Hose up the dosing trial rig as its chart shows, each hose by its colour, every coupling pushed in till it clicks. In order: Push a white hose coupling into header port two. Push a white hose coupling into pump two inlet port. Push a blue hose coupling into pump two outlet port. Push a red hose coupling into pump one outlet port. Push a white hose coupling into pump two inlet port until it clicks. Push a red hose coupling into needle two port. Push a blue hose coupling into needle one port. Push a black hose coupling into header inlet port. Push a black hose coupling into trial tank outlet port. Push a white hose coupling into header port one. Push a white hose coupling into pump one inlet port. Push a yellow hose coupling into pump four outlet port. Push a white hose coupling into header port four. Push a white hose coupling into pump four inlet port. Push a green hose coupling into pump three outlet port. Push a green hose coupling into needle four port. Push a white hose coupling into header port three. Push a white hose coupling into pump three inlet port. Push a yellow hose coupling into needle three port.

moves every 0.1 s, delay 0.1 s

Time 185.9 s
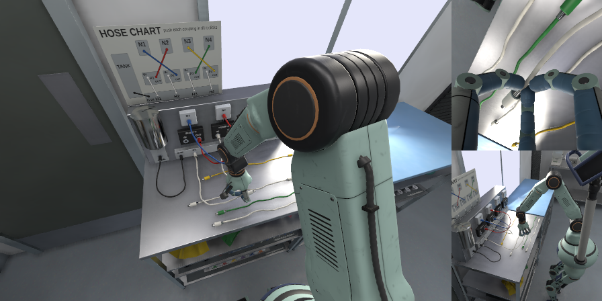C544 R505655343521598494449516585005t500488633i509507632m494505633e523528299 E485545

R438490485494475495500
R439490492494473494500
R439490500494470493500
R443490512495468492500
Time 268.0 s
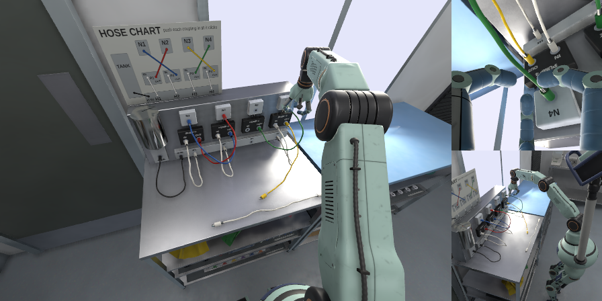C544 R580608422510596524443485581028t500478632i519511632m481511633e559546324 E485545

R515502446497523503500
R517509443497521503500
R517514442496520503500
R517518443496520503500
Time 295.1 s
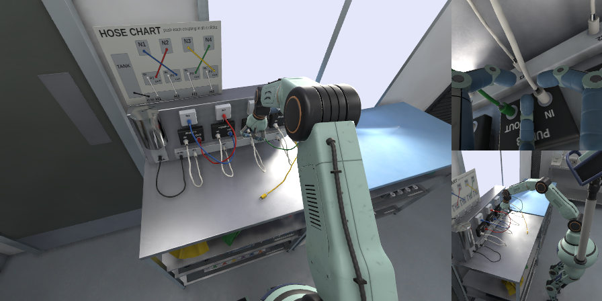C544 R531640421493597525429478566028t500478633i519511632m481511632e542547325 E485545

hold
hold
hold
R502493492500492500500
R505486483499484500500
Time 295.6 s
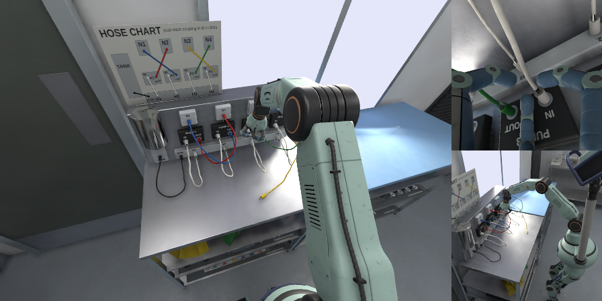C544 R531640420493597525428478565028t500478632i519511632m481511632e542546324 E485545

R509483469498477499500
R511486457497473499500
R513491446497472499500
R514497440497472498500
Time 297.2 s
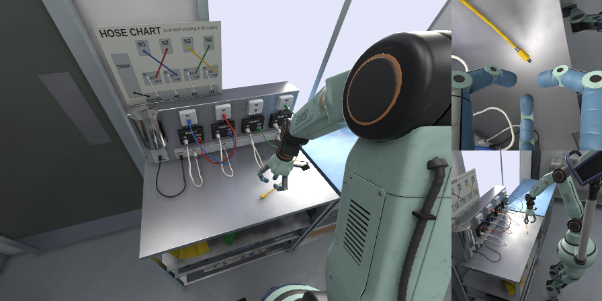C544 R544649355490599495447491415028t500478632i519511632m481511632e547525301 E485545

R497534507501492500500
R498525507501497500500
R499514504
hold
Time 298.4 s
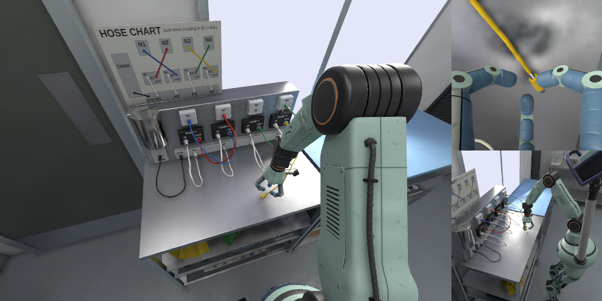C544 R546671361491599494457491410028t500478632i519511632m481511632e548538317 E485545

R501515500
R500509500
hold
Rt500498503
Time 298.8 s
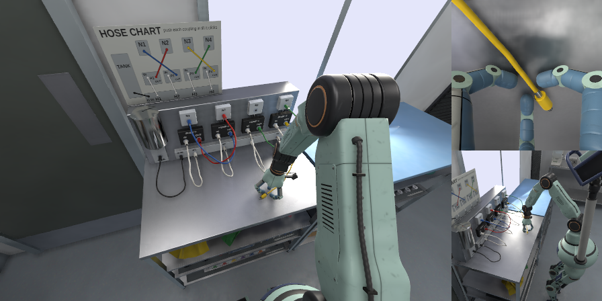C544 R546676362491599495457492410027t500479630i518511632m481511632e549540319 E485545

Ri501500501
Rt500502503i497498501m504497500
Rt500502502
R499503498499500500500t500503502i496498501
Ri496497500m504498500
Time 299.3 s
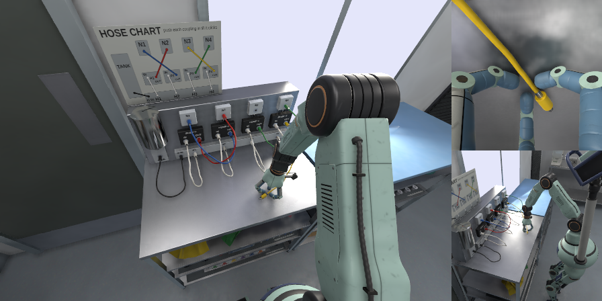C544 R546676362492600495457492410020t500483631i515509632m485509632e548540319 E485545

R499503499t500502502i496498501m504498501
Ri496498500m504498500
Rt500502502i496498501m504497500
Rt500502502i496497501m505497500
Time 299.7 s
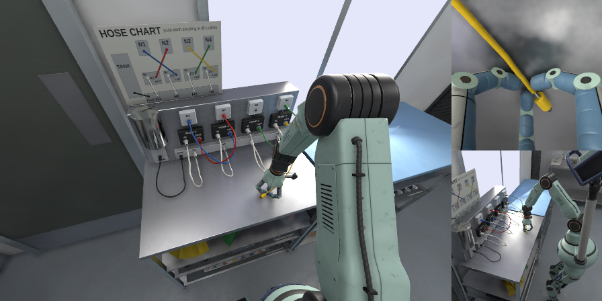C544 R546676362492600495457492410011t500486631i511507632m489506633e548540319 E485545

Rt500503501i496497500
Rt500503501i498498500m505497499
Rt500499501i500500499m506497499
Rm506497499
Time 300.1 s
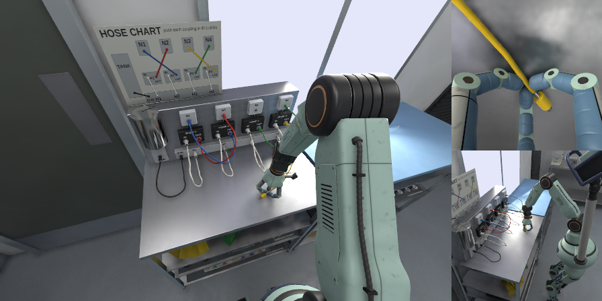C544 R546676362492600495457492410008t500487632i511506633m490505634e548540319 E485545

Rt500501499i497498498m504499497
Rt500504498i493496496m506497495
Rt500506497i490494494m508496493
hold
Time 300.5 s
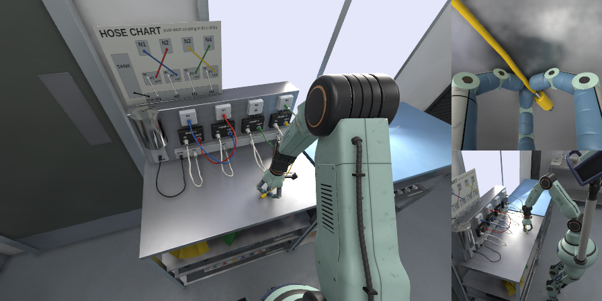C544 R546676362492599495457491410006t500488631i510506632m492504632e548540319 E485545

Ri491495495
hold
hold
R499499499
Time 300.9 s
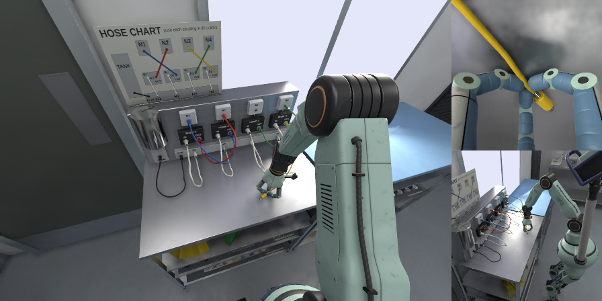C544 R546676362492599495457491410006t500488631i510505632m492504632e548540319 E485545

R500496499500501500500
R501492498500506500500t500504498i492496495m507497495
R502490496499514501500t500502499i495498497m505499497
R503487495499521501500t500501500i496498498m504499498
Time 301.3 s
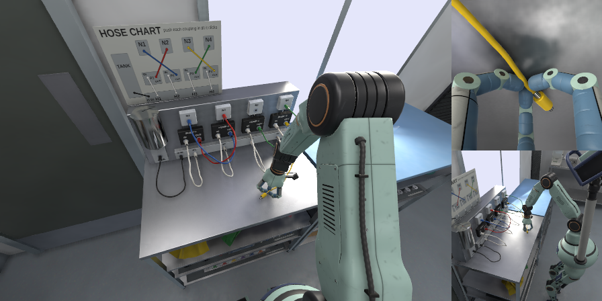C544 R547673360490599495445490417006t500488631i510505632m491504633e549538317 E485545

R507484494499526501500
R515481493500530502500t500502499i495498497m505499497
R525480494500531502500t500503499i494497497m506498496
R542485496499523501500t500503498i493497496
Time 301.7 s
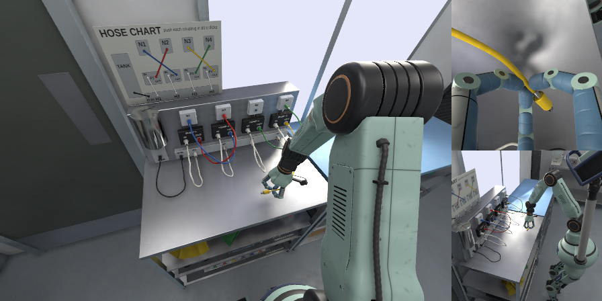C544 R555664358486599500415489448007t500488632i511505633m491504633e553532310 E485545

R555491499499513501500t500504498i492496495m507497495
R562494500500506500500t500502499i494498497m505498497
R563496499i494497497m506498496
R562493498500501500500i495498497m505498497
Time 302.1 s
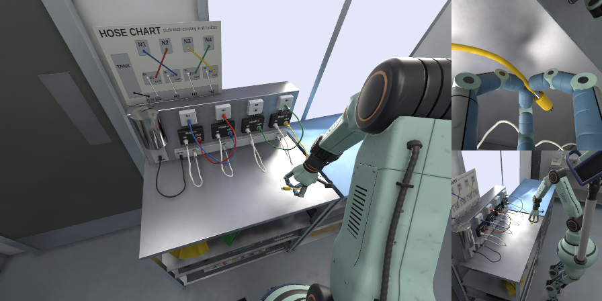C544 R582662358486599501411488455007t500488632i511505633m491504633e565532308 E485545

R560488498500502500500t500503499i494497497m506498496
R554475498500505499500t500502499m505498497
R543462499499507499500
R527449501500511500500t500503498i493497496m506498496
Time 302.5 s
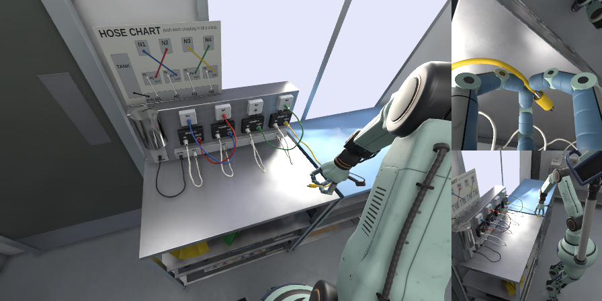C544 R603649357486599502408487463007t500488632i511505633m491504633e574531304 E485545

R509443504500514500500t500504498m507497495
R492440507500517500500i492496495
R479443510500520501500t500505497i491496494m508496494
R466451514500522502500i490495493m509496493
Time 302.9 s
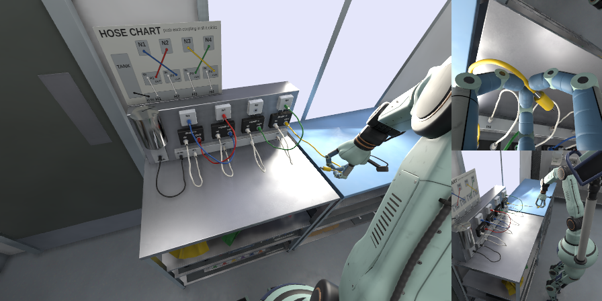C544 R600626360486599507402487485006t500488632i511505633m492504633e567522293 E485545

R458461519500524502500t500506497i490495494
R453472526500525501500
R450481532500524501500
R449490537501523502500t500505497i491496495m508497495
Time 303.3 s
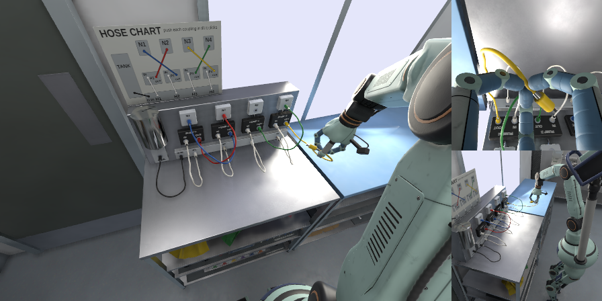C544 R578612372488599513404486525005t500488632i510505633m492504632e557519289 E485545

R452496539501521502500i490495494m509496494
R454500542501520501500t500506496
R455503545501519501500
R458505546502517501500
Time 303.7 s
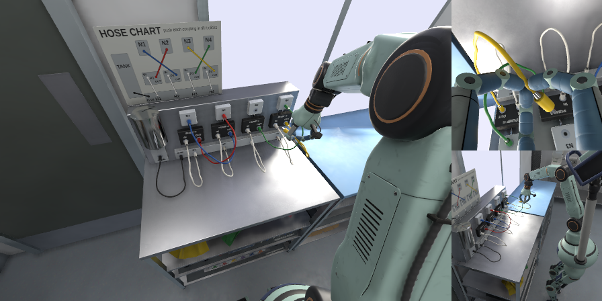C544 R560612389491598516414484549005t500488632i510505633m492504633e552523297 E485545

R461506545502515501500
R467507542501512501500
R472507540501510501500
R479506536501507500500
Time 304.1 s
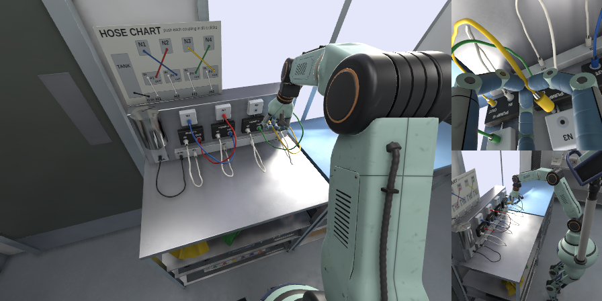C544 R544614409494598519426483565005t500488632i510505633m492504633e548532311 E485545

R484505529501504500500
R490504522
R494503516t500505497i491496495m508496495
R497502509t500503498i494497496m506498496
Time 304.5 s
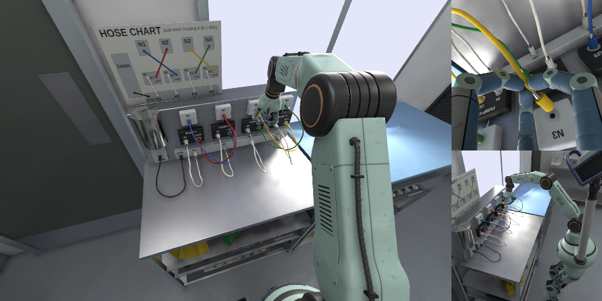C544 R540616417495598519428483567005t500488632i510505633m492504633e545540319 E485545

Rt500502498i494498497m505498497
R500500500501501500500
hold
hold
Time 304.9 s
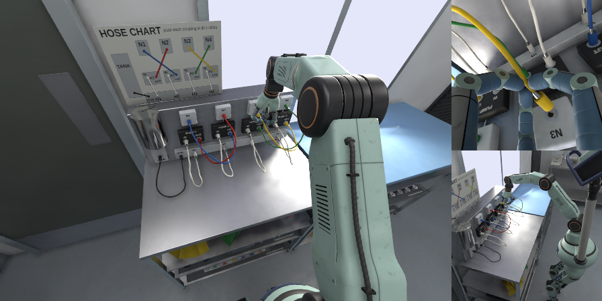C544 R539616418495598520428482567006t500488632i511505633m492503633e545540320 E485545

hold
R500501504500503500500
R499502507500507500500
R498502508500508500500
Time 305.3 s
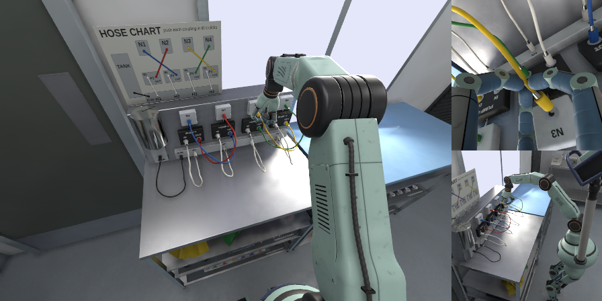C544 R539616420496598520433482572006t500488632i511505633m492503633e545542321 E485545

R498501508500506500500
R498502507500504500500
R499503506
R500502506
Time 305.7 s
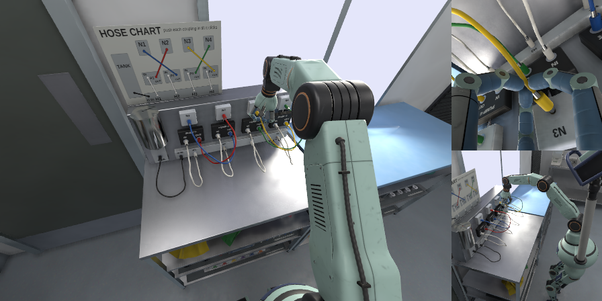C544 R539617422497598520437482575006t500488632i511505633m492503633e544545323 E485545

R501502506
R500501505
R499499505t500505498i492498496m506498496
R498499504t500505497i491498495m507498495
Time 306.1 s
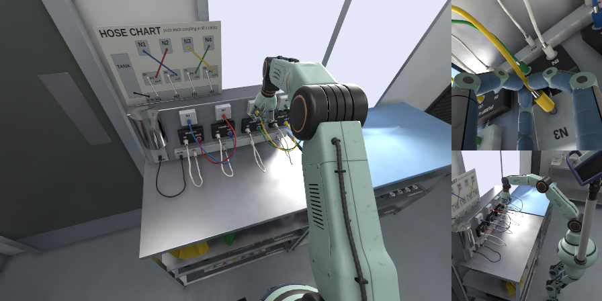C544 R539617424497598520437482575006t500487633i511503633m492502633e544547325 E485545

Rt500506497i490498495m508499495
Rt500506496i490498494m508499494
Rt500507496i489497494m509498494
R499499503
hold
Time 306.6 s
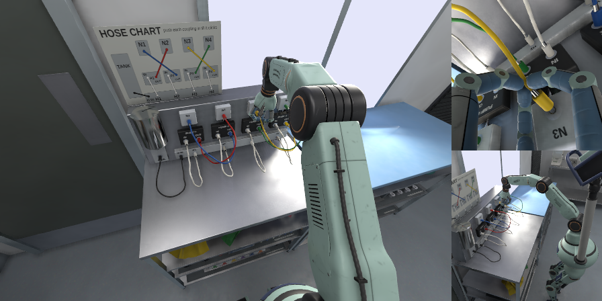C544 R539618424497598521437482575005t500488633i511502633m493501632e544547325 E485545

R499499503501499500500
R498496502505496501500
R498494502509494502500i488498494
R498491502510493502500
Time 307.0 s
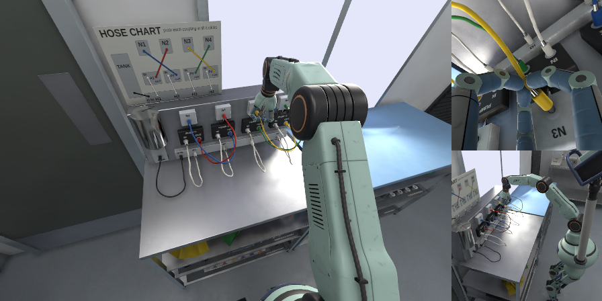C544 R538617425494596527433477571005t500488633i512501633m493500632e545543322 E485545

R498491503510493503500t500507496
R497494505512495504500
R496497507513498504500
R496498509511500503500
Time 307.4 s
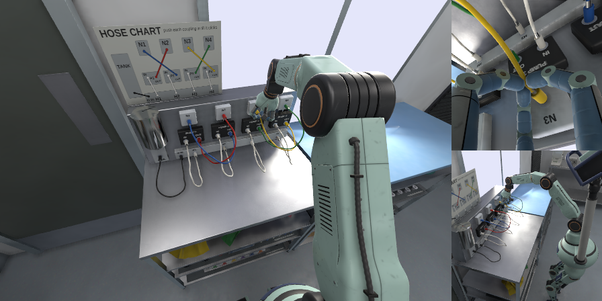C544 R537614426488590541430463561005t500489632i512501633m493499632e546537316 E485545

R496498511509500502500
R495500512m509500494
R496499512
R497497510
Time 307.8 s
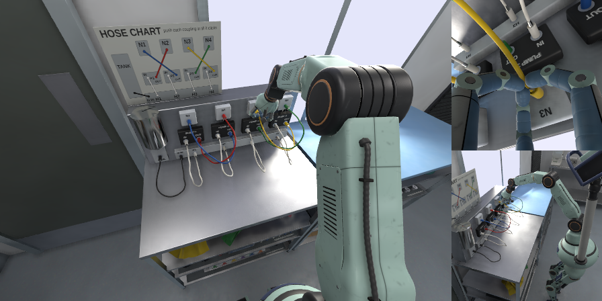C544 R536614428486587548431457558005t500489632i512499632m493498631e546536316 E485545

R497496508
R495499507
R493502506
R495504507t500504498i490504497m505504498
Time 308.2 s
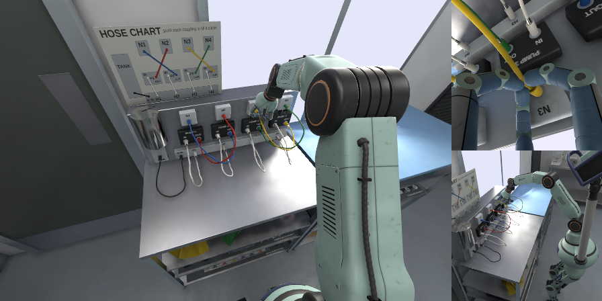C544 R536613429486587548431457558006t500488632i513497632m493497631e545536316 E485545

R498505508
R500503508
R501501509t500505498i489504497m506503498
R498500508i488503497m507502498
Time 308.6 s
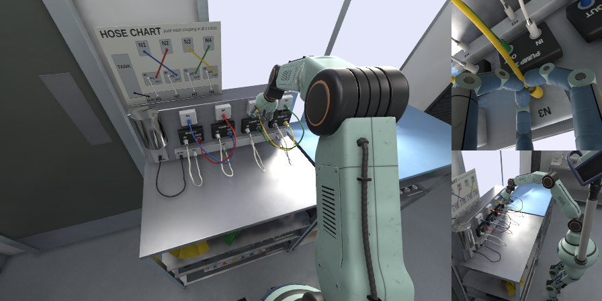C544 R537614429486587548431457558006t500488632i514498632m493498631e546536316 E485545

R495500507t500506497i487503496m507501497
R495500507i486503495m508501496
Rt500507496
hold
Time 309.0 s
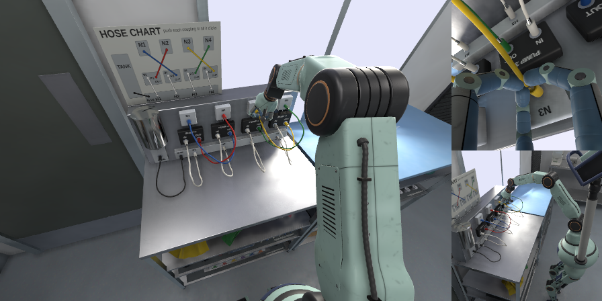C544 R536613429486587548431457558006t500488632i514497631m493498631e546536316 E485545

Ri486503495
R496501506i487501495m508501496
R497501503t500503498i491503497m503504498
R498500500499500500500t500496500i499508500m494509501
R500499497495500498500t500490501i506512501m489512502
R502497495490500497500t500490501i506513501m487511502
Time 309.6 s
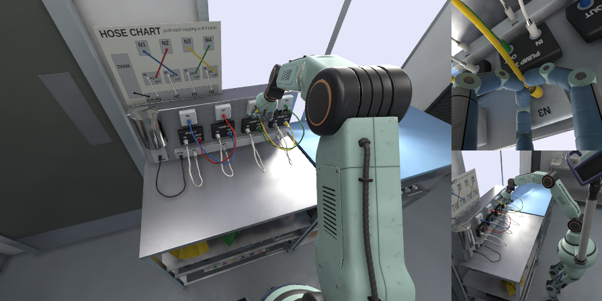C544 R536613428486587547431458559010t500486631i515500632m490501631e546536315 E485545

R504497491484500495500t500492501i505511501m489510502
R505496490482500495500t500498500i502505501m494507501
R504497493488500497500i500501500m499502500
Ri500499500m502499500
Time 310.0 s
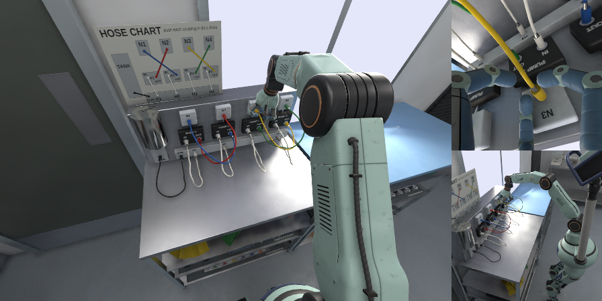C544 R538612423492596526429476566031t500478633i519512633m479513633e546542320 E485545

R501500499499500499500
R500500500
hold
hold
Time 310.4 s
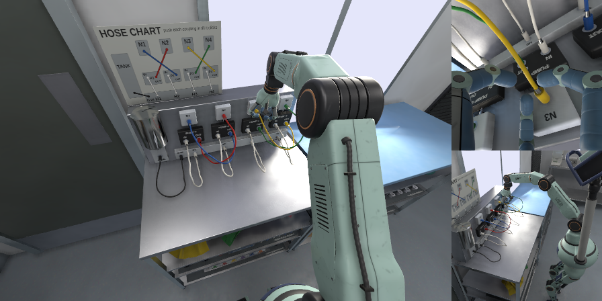C544 R539612423493597525428478566029t500478633i519511633m481511633e545542321 E485545

hold
R504491492499500500500
R508482482498500500500
R514480472497500499500
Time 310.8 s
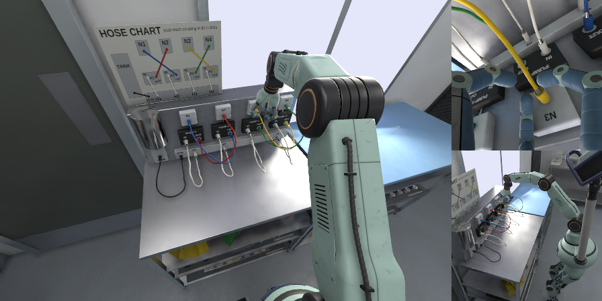C545 R540610421493597524428478566028t500478633i519511633m481511633e546539318 E485545

R521486464496500499500
R526494458495500499500
R530502454495500499500
R533507453495500499500
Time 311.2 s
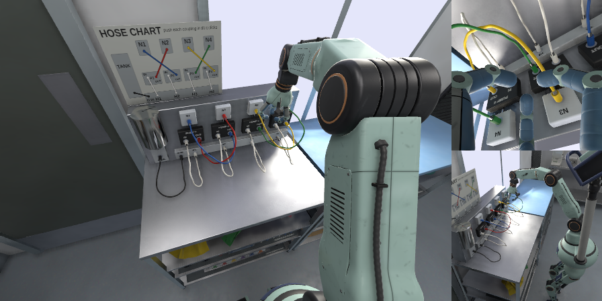C544 R551606402495598519428483567028t500478633i519511633m481511633e549528305 E485545

R533509452496500499500
R532509453496500499500
R533508453496500499500
R533510454497500499500
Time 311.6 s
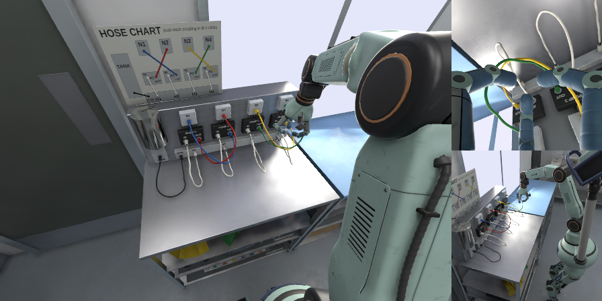C544 R566610381495599514428487568028t500478633i519511633m481511633e552520292 E485545

R532512455497500499500
R529515458
R526518462498500499500
R521522471498500499500
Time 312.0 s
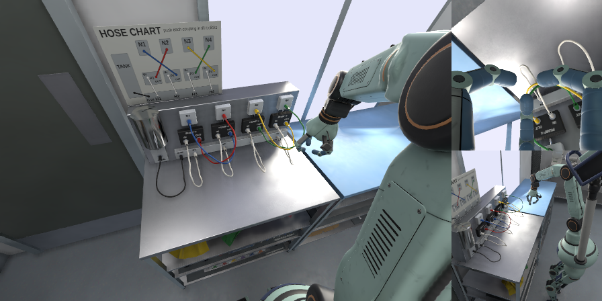C544 R579616363496599511428489568028t500478633i519511633m481511633e554516283 E485545

R515524479
R509524488
R504521494
R502513497
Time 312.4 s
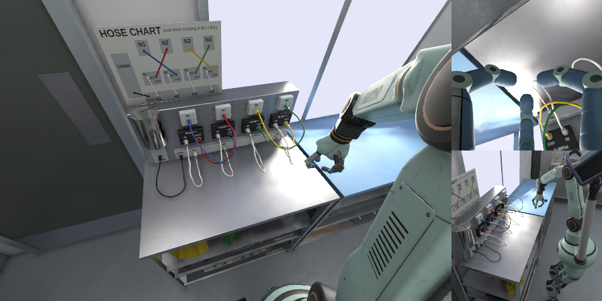C544 R583625357496599510428490568028t500478633i519511633m481511633e556517284 E485545

hold
R500500500
hold
hold
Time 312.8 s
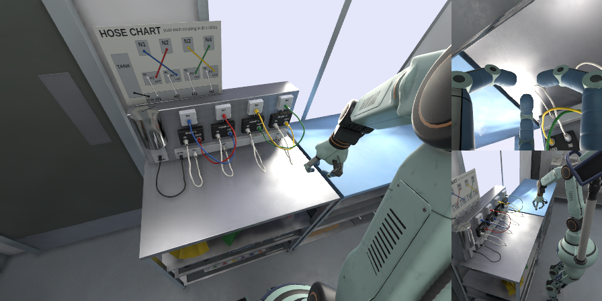C544 R583627357497599510428491569028t500478633i519511633m481511633e556517284 E485545

hold
hold
hold
hold
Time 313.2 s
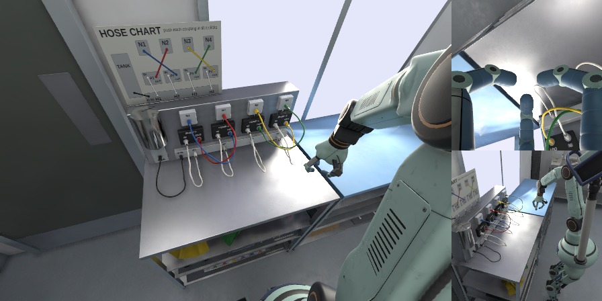C544 R583627357497599510428491569028t500478633i519511633m481511633e556517284 E485545

hold
